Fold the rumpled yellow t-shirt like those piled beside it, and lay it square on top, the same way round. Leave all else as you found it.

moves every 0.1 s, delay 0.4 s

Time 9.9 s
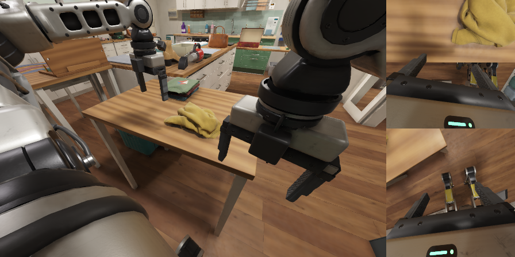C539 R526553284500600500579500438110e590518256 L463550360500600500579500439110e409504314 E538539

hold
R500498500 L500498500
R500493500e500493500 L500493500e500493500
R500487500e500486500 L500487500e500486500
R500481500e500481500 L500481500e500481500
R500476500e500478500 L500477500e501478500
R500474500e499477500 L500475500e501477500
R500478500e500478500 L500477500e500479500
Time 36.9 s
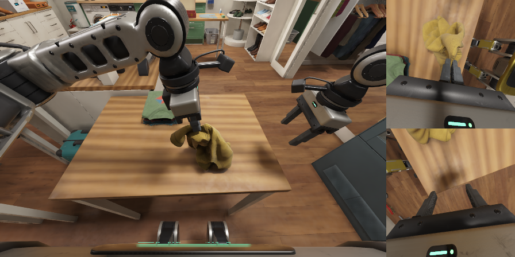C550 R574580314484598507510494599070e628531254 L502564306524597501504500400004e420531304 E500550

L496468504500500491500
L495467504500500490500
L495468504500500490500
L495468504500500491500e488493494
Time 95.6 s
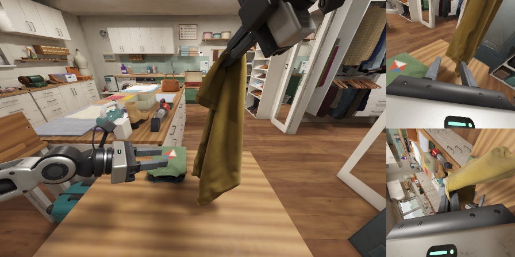C528 R516500329458560568541580455003e601490265 L478564325583531546549500413045e375548256 E503528

R500502495486502509500 L499506498500502500500
R501502495486501509500 L499506498500503500500
R501501495486501508500 L499505498500503501500
R500501494486501508500 L499505498500502501500
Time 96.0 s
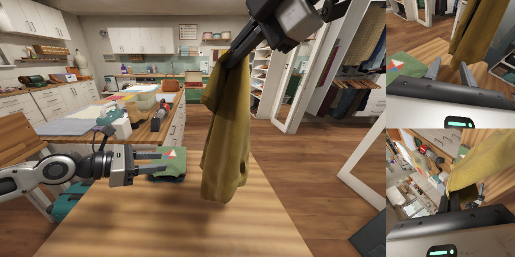C528 R517501327452567556530573438003e602493266 L477566324585532543545500411045e374548255 E503528

R500501494486502508500 L499506498500502500500
R501501495486502508500 L499506498500503500500
R501501495486501508500e503504501 L499506498499503500500
R501501495486501509500 L499505499500502501500
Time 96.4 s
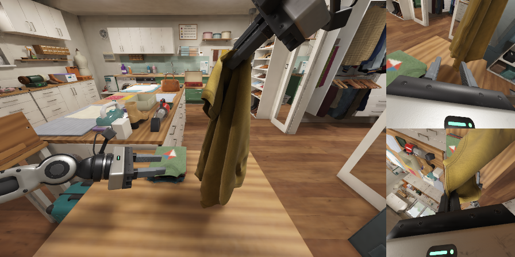C528 R517502324444571542520561423003e603495268 L477569323586532539542500409045e374549255 E503528

R501500494487502509500 L499505499500502501500
R501501494486502508500 L499505498500503500500
R500501494486501508500 L500505498500503500500
R500500494486501508500 L500505499500502501500
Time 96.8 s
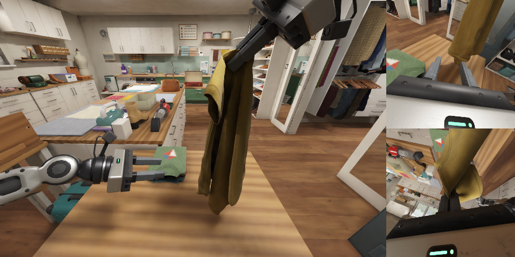C528 R517502322436571528511545411003e604497270 L476572323587532536538500408045e375550254 E503528

R501500495486502508500 L500504499500502501500
R501500495486502508500 L500504499499503500500
R501500496487501508500 L500504499
R501499497489501507500 L499504499500502500500
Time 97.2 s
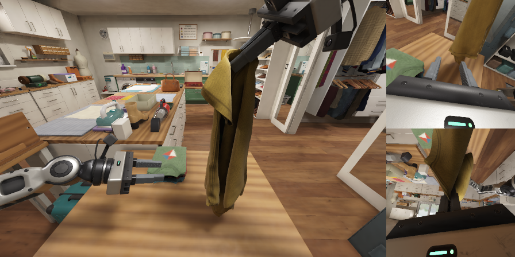C528 R517503319428567515505526404003e605500271 L476574322589533533534500406045e375552254 E503528

R501499497492501505500 L500503499
R500500497495500503500 L500502500500501501500
R500500499497500502500
L500500500500500500500
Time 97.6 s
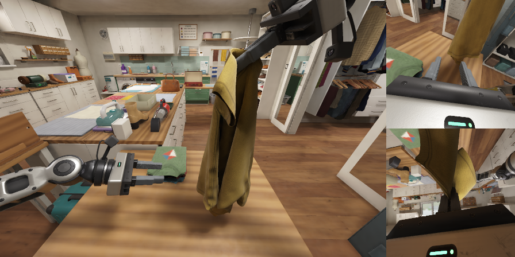C528 R518503318420560504500507400003e607504272 L476576321589534530531500405045e375553255 E503528

R500500500500500500500
hold
hold
hold
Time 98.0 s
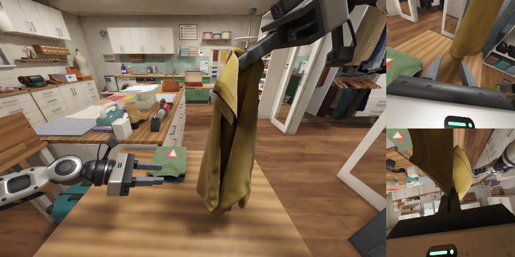C528 R518502317418557500499499400003e608506272 L476576321590534528530500405045e375553255 E503528

hold
hold
hold
hold
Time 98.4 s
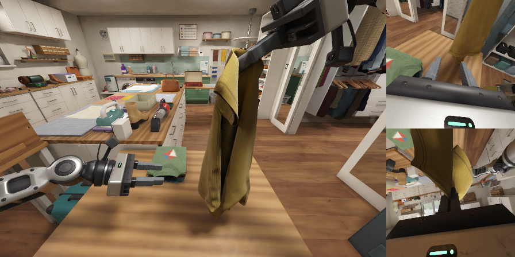C528 R518503317418557500499500400003e608506272 L476576321590534528530500405045e375553255 E503528

hold
hold
hold
hold
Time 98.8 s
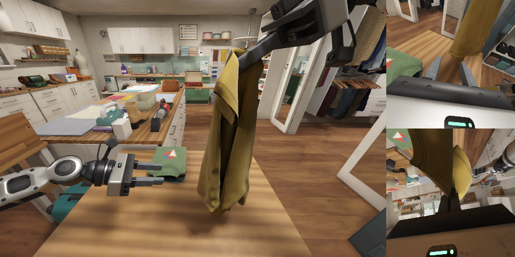C528 R518503317418557500499500400003e608506272 L476576321590534528530500405045e375553255 E503528

hold
hold
hold
hold
